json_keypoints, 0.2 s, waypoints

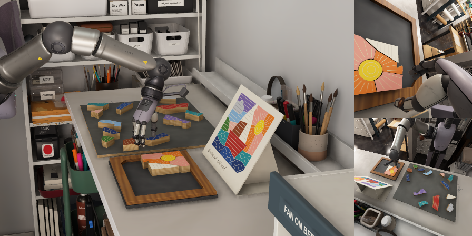R 481 -368 81, 7 16 -99, -73 -67 -16, 51, tips 12 7 105, 20 72 105, 6 71 105, -8 34 56. Base. Camera 120 -1895 675, 27 91 -32, 96 -28 0
{"arm": {"points": [472.9, -387.1, 199.6, 507.4, -344.5, 87.0, 455.6, -392.1, 75.7], "thumb": [12.3, 7.4, 104.6], "index": [20.2, 71.5, 105.3], "middle": [5.7, 70.9, 104.8], "ring": [-8.1, 34.1, 55.6]}, "base": [0.0, 0.0, 0.000]}

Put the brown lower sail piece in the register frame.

{"arm": {"points": [464.5, -320.9, 200.5, 501.9, -297.6, 83.3, 435.2, -322.5, 78.8], "thumb": [12.4, 7.1, 104.6], "index": [19.8, 71.6, 105.3], "middle": [5.7, 71.1, 104.8], "ring": [-8.1, 34.1, 55.7]}, "base": [-0.1, 0.0, 0.000]}
